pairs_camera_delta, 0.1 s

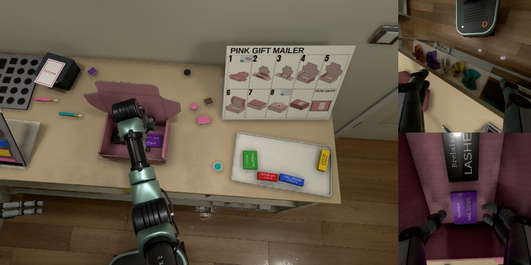R -183 21 1023, 12 35 93, 9 -94 34, 70, tips 0 -43 146, 12 47 146, -12 42 147. L -562 256 882, 46 23 86, -87 30 38, 126, tips 0 75 145, 12 -74 147, -12 -74 147. Base. Camera 1004, 0 -34 -94

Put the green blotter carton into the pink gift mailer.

R: position x=+4 y=-15 z=-48 rotation rx=+1.0 ry=+0.6 rz=+1.4 grip=-1 thumb thumb_x=+0 thumb_y=+0 thumb_z=+0 index index_x=+0 index_y=-5 index_z=+1 middle middle_x=+0 middle_y=+0 middle_z=+0 | L: position x=+0 y=+1 z=+0 rotation rx=+0.0 ry=-0.1 rz=+0.0 thumb thumb_x=+0 thumb_y=+0 thumb_z=+0 index index_x=+0 index_y=+0 index_z=+0 middle middle_x=+0 middle_y=+0 middle_z=+0 | base forward=+0 left=+0 turn_left=+0.0
